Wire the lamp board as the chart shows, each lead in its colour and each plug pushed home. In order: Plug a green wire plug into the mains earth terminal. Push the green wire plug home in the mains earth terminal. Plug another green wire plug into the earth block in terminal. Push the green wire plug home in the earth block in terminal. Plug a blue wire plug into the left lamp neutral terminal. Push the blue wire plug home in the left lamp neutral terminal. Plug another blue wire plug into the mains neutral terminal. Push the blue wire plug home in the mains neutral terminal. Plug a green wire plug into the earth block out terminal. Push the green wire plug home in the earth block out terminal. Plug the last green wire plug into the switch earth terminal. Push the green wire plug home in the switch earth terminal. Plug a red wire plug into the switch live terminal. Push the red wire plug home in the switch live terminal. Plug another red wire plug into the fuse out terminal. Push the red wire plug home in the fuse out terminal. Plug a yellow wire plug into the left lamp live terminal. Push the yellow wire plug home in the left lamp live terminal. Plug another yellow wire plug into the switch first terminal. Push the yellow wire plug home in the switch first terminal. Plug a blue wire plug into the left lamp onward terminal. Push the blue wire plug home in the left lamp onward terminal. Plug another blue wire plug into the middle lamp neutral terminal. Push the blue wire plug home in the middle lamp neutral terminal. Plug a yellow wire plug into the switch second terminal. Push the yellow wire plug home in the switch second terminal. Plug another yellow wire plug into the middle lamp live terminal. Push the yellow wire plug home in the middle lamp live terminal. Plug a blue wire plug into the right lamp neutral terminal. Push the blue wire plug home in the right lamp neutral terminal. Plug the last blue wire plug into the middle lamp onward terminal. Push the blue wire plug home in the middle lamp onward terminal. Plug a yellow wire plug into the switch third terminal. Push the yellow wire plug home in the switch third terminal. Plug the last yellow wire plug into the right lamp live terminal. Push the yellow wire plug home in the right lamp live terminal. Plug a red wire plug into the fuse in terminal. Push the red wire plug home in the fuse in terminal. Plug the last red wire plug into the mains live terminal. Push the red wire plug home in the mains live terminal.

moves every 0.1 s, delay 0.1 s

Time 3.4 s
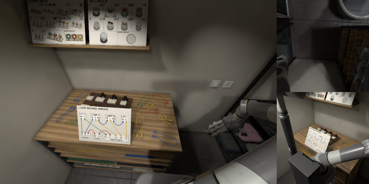C541 R658691355500600500400500507152t500408676i530590678m500590678r470590678e616567284 E504541

hold
E508502
E530507
E561514
E594522
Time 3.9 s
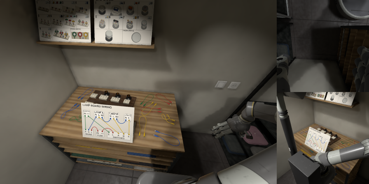C542 R667690344500600500401500514152t500408676i530590678m500590678r470590678e620567276 E508542

E621529
E640534
E647535
E644534
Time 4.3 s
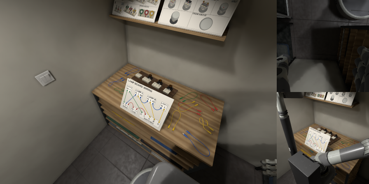C551 R702687230500600500427500568152t500408676i530590678m500590678r470590678e625564202 E543550

E629531
E605525
E572517
hold
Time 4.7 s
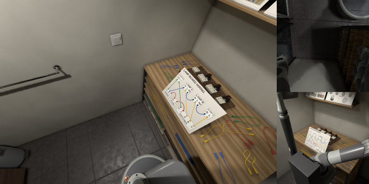C557 R681685142500600500465500594152t500408676i530590678m500590678r470590678e599562151 E570557

hold
hold
hold
hold
hold
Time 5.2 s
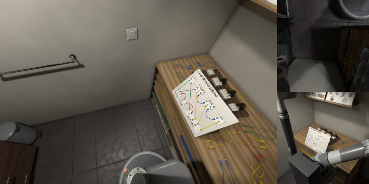C558 R672685126500600500474500596152t500408676i530590678m500590678r470590678e591561143 E575558

hold
R493489502500503500500
R485478503500507500500
R477467505500512500500
R471460506500516500500
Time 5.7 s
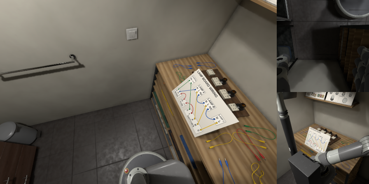C558 R666676127500600500484500599152t500408676i530590678m500590678r470590678e585553146 E575558

R466454507500520500500
R462451508501523501500
R462450510501524501500
R465450510501524501500
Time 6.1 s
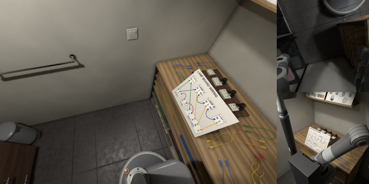C558 R652658130501600499513501599152t500408676i530590678m500590678r470590678e573540156 E575558

R466452509501523501500
R468455507501520501500
R473461506501515501500
R479469505501510501500
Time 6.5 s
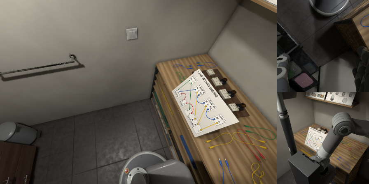C558 R638638133501600499544500590152t500408676i530590678m500590678r470590678e559528174 E575558

R489483503501505501500
R497494501501502501500
hold
hold
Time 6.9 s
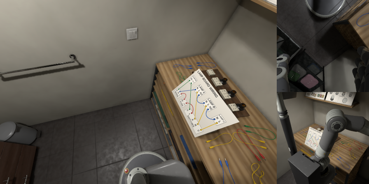C558 R633631135501600500550500587152t500408676i530590678m500590678r470590678e555525183 E575558

hold
Ri500506497r500506497
Ri500517492r500517492
Ri500522488r500522488
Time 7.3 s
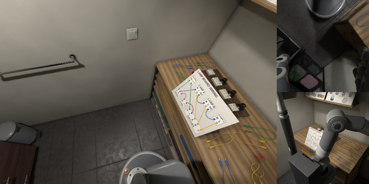C558 R633631135500600500550500587152t500408676i530593677m500590678r470593677e555525182 E575558

Ri500522487r500522487
Ri500517488r500517488
Ri500514489r500514489
hold
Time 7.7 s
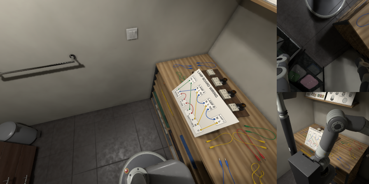C558 R633631135500600500550500587152t500407676i530620661m500590678r470620661e555525182 E575558

hold
hold
B500500503
B500500508
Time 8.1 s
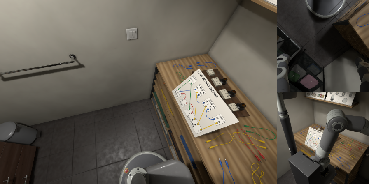C558 R633631135500600500550500587152t500407676i530625657m500590678r470625657e555525182 E575558

B500500515
B500500521
B500500526
R500500501 B500500532
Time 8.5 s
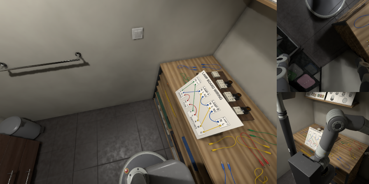C558 R633631135500600500550500587152t500407676i530625657m500590678r470625657e555525182 E575558

B500500537
B500500542
B500500547
B500500552
